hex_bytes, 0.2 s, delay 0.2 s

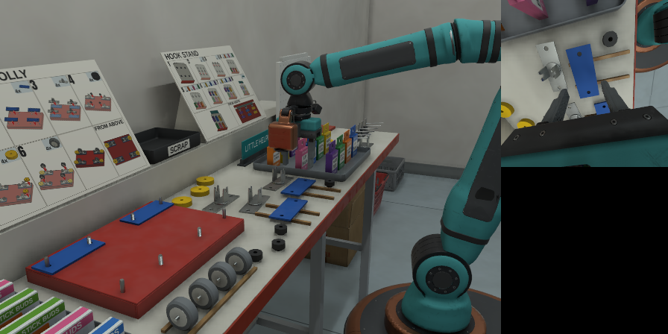R 122 363 1198, 0 100 -1, 89 0 -45, 61. Base. Camera 447, -1 30 95, 100 2 0

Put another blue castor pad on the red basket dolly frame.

804802809800800800729800800800
